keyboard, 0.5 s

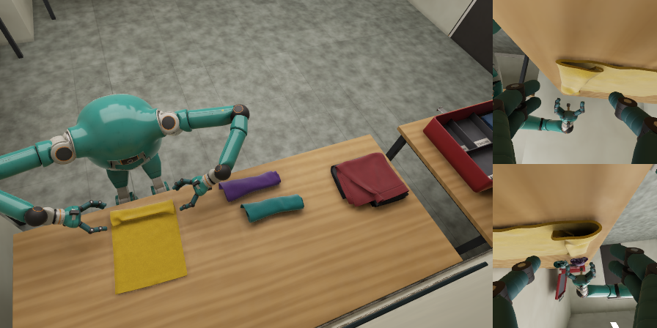R -499 1263 536, 78 56 27, -29 -5 96, 85, tips 0 -52 146, 12 50 147, -12 50 147. L -191 1263 641, -79 56 -26, 35 5 -94, 84, tips 0 51 146, 12 -50 147, -12 -50 146. Base. Camera 2130, 7 83 55, 100 -8 0

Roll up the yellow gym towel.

R> f3 w4 k2 q1 l1 L> a2 f2 w3 k2 e1 l1
